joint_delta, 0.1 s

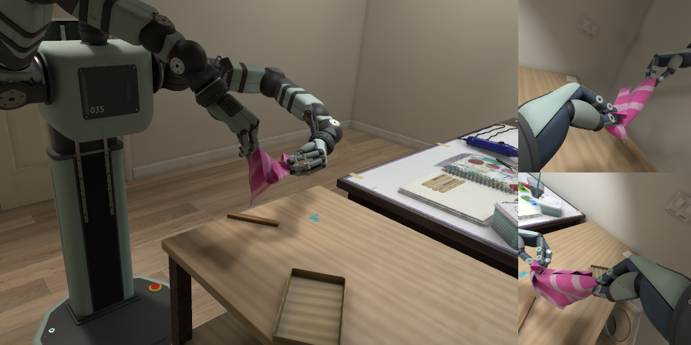R joints 142 -6 41 87 15 -17 19, 541 113 265, -12 38 -92, 99 16 -6, 0, tips 12 31 105, 20 41 105, 4 42 106, -10 38 103. L joints 68 72 99 85 9 -49 -33, 525 254 193, -20 -95 -25, -97 23 -7, 0, tips 12 -29 105, 21 -39 104, 5 -43 107, -11 -38 102. Torso joints 664. Camera 1144 -387 544, -69 61 -39, 64 76 5

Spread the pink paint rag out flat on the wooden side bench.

R533455492497535492496500t503525489i496488494m500492496r500500500 L431495533524451557560500t503476490i495510495m499509495r500500500 T501
